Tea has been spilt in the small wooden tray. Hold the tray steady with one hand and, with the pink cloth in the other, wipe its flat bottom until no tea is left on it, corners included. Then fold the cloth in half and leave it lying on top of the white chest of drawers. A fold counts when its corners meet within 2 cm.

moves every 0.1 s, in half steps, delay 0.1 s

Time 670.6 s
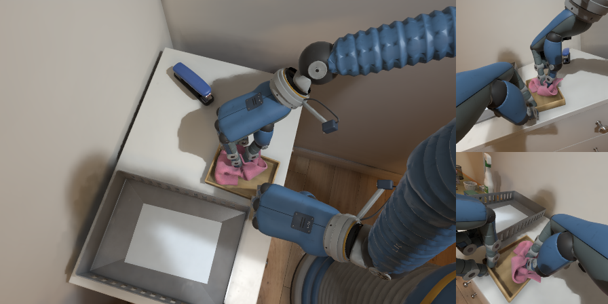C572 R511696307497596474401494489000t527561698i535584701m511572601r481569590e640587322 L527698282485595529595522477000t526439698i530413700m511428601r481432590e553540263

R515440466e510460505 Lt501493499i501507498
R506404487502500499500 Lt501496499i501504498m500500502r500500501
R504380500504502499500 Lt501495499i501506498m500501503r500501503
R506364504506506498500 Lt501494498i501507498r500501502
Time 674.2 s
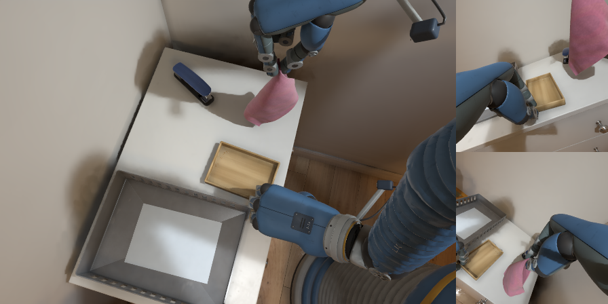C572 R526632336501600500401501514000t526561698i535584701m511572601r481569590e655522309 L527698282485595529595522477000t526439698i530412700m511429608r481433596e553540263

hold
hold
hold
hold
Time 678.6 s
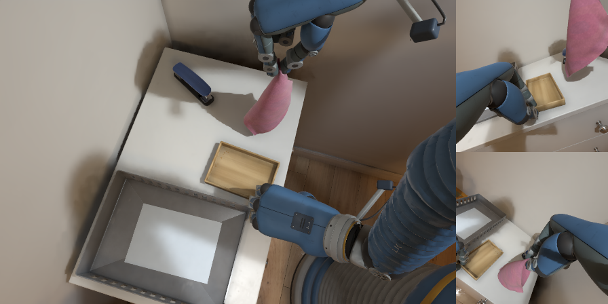C572 R526632336501600500401501514000t526561698i535584701m511572601r481569590e655522309 L527698282485595529595522477000t526439698i530412700m511429608r481433596e553540263

hold
hold
hold
hold
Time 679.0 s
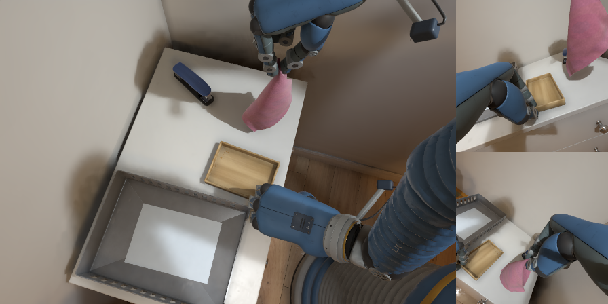C572 R526632336501600500401501514000t526561698i535584701m511572601r481569590e655522309 L527698282485595529595522477000t526439698i530412700m511429608r481433596e553540263

hold
hold
hold
hold
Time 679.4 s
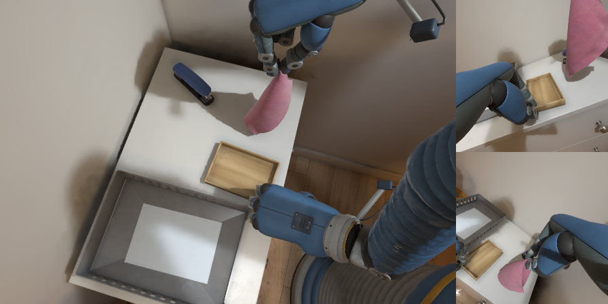C572 R526632336501600500401501514000t526561698i535584701m511572601r481569590e655522309 L527698282485595529595522477000t526439698i530412700m511429608r481433596e553540263

hold
hold
hold
hold
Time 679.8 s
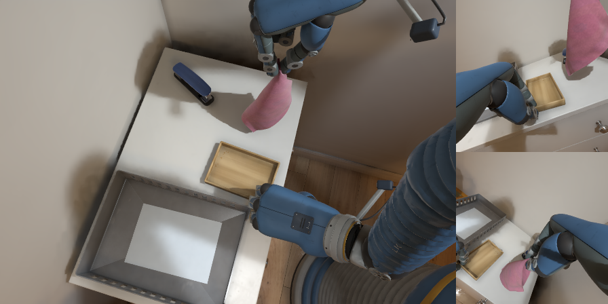C572 R526632336501600500401501514000t526561698i535584701m511572601r481569590e655522309 L527698282485595529595522477000t526439698i530412700m511429608r481433596e553540263

hold
hold
hold
hold
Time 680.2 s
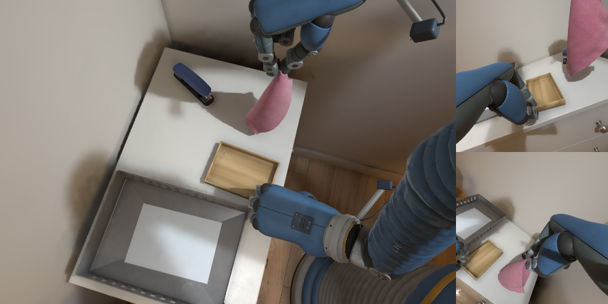C572 R526632336501600500401501514000t526561698i535584701m511572601r481569590e655522309 L527698282485595529595522477000t526439698i530412700m511429608r481433596e553540263

hold
hold
hold
hold
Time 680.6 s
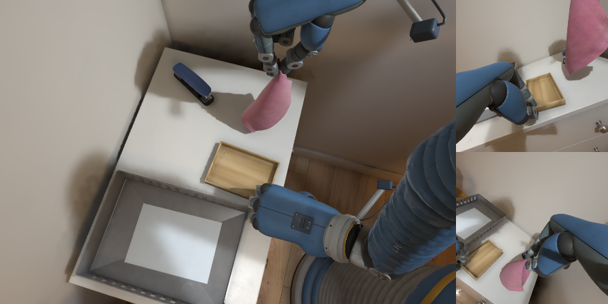C572 R526632336501600500401501514000t526561698i535584701m511572601r481569590e655522309 L527698282485595529595522477000t526439698i530412700m511429608r481433596e553540263

hold
hold
hold
hold
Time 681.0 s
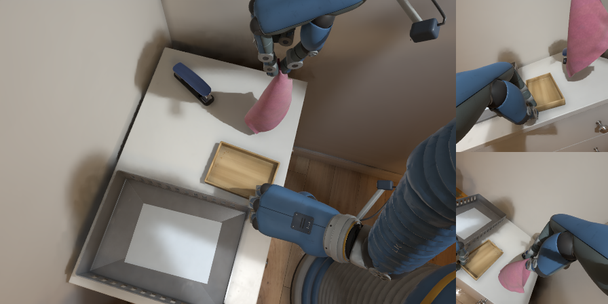C572 R526632336501600500401501514000t526561698i535584701m511572601r481569590e655522309 L527698282485595529595522477000t526439698i530412700m511429608r481433596e553540263

hold
R462498480497498503500
R423502461491496505500
R386506445488494507500
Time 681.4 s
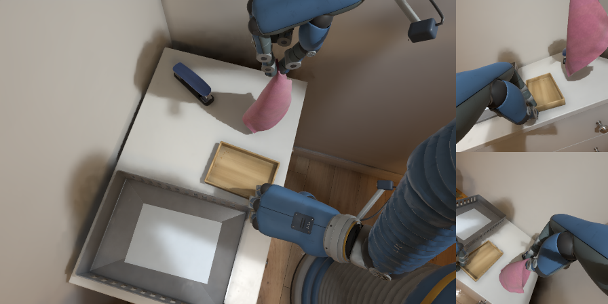C572 R523632335500600499401500514000t526561698i535584701m511572601r481569590e655523309 L527698282485595529595522477000t526439698i530412700m511429608r481433596e553540263

R376512441488492507500
R381520441488492509500
R392534443487492510500 Lt502495499
R421562451487492511500 Lt502494498i501506498m500500499r500500499
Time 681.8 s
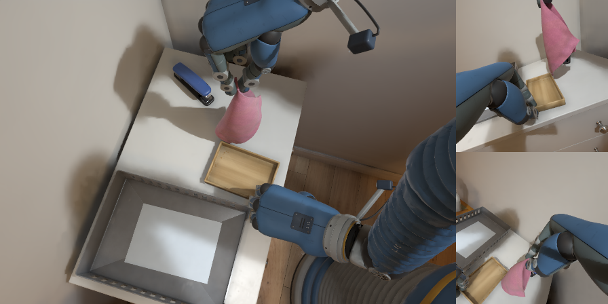C572 R500636324498599490400499508000t526561698i535584701m511572601r481569590e637541307 L527698282485595529595522477000t526439698i530412700m511429608r481433596e553540263

R454588460487494511500 Lt501496499i500505499
R497602465490496513500
R529604465491496510500 L504496500
R555596464493498509500 Lt501495498i501506498
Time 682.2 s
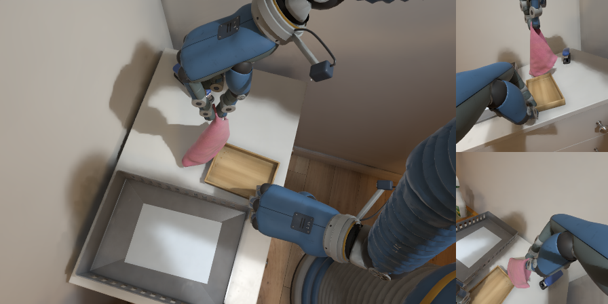C572 R495649318495599484400496505000t526561698i535584701m511572601r481569590e632553308 L527698282485595529595522477000t526439698i530412701m511429607r481433595e554540263

R566590461494498507500e542534552 Lt501495499
R572588459493498505500 Li501505499
R570588460494496502500 Lm500500501r500500501
R562588461494496502500
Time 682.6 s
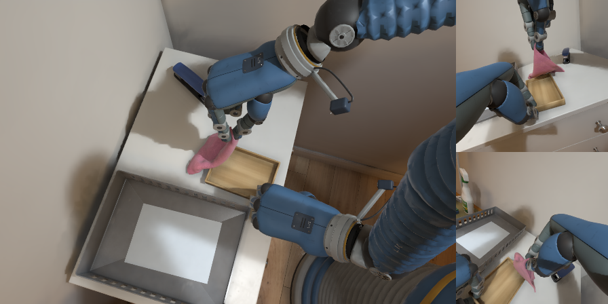C572 R506666311491598481400492504000t526561698i535584701m511572601r481569590e641556318 L527698282485595529595522477000t526439698i530412701m511429607r481433595e554540262

R547590467492494501500
R516586481492494501500
R484582493490494502500
R461572504491496504500
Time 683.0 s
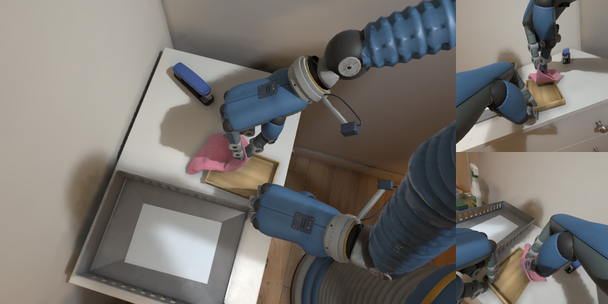C572 R509681307490597477400490502000t526561698i535584701m511572601r481569590e643567322 L527698282485595529595522477000t526439698i530412701m511429608r481433596e553540262

R454566507493496503500 Li501506498m500500499r500500499
R462558506495498504500 L502498499t502493498i501507498m500500498r500500498
R474550504 Lt502492497m500500496r500499497
R487544505500502504500 Lt501491497i501508497m500499496r500499497
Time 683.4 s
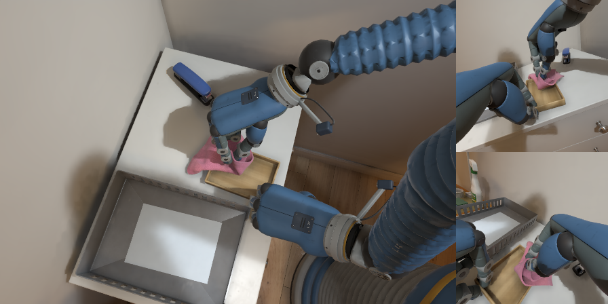C572 R503691308491596472400491499000t526561698i535584701m511572601r481569590e639582321 L527698282485595529595522477000t526439698i530413701m511429606r481433594e554540262

R493536505 Li501509497m500499497r500499497
R495524504 Lt501493498i501506498m500499498
R492512497 Lt501495499i500504499m500501501r500500501
R487504477 Lm500501503r500501503
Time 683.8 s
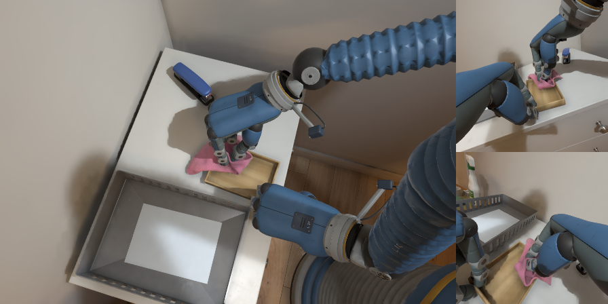C572 R501696309490595472401489500000t526561698i535584701m511572601r481569590e637590320 L527698282485595529595522477000t526439698i530412701m511428603r481432592e554540263

R481504458 Lm500501504
R485504463 Li501506498r500501502
R498504484
R514504518
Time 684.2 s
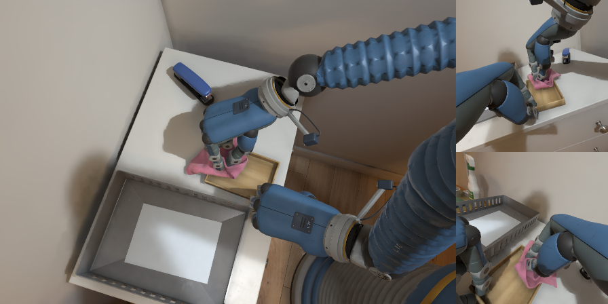C572 R498696305490596473401489500000t526561698i535584701m511572601r481569590e634589317 L527698282485595529595522477000t526439698i530412701m511429607r481433595e553540263

R523504536
R518504525
R513504499 Lt501494498
R520504473 Lt501493498i501506498m500500499r500500499
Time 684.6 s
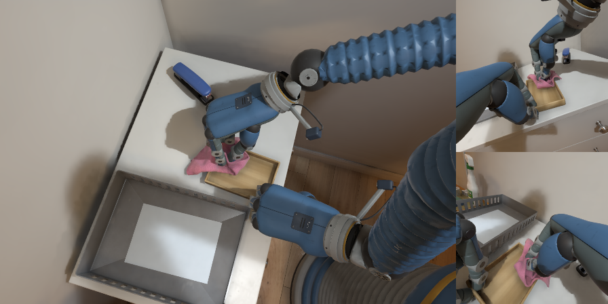C572 R500696309489595472401489500000t526562698i536584701m511572601r481569590e636590319 L527698282485595529595522477000t526439698i530412701m511429607r481433595e553540262

R537504462 Lt501495499i501505499
R558506462498498501500 Lm500500501r500500501
R573506474497498503500 Lt501494498i501506498m500500501r500500501
R578506487492496507500 Lt501495498i501505498
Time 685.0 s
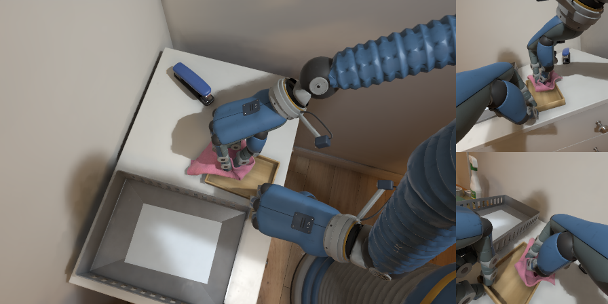C572 R506696304488595473401487501000t526562698i535584701m511572601r481569590e641584323 L527698282486595529595522477000t526439698i530413701m511429607r481433595e553540263

R578506497489496511500
R578508502486496514500
R573508506486496514500
R555508504
